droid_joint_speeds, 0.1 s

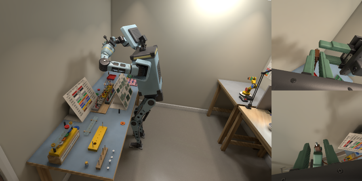R joints 115 56 -70 120 69 -39 -53, 521 -116 569, 70 69 -19, -14 -13 -98, 32. L joints 112 22 -66 107 56 -52 -122, 513 -88 570, 59 -76 -25, -73 -64 23, 11. Torso joints 477. Base. Camera -166 1584 995, 14 -86 -49, -98 -21 8

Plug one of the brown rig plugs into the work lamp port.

[0.00, 0.04, 0.01, 0.02, 0.02, 0.00, -0.01, 0.71, 0.00, 0.00, 0.00, 0.00, 0.00, 0.00, 0.00, 1.00, 0.000, 0.000, 0.000, 0.00]
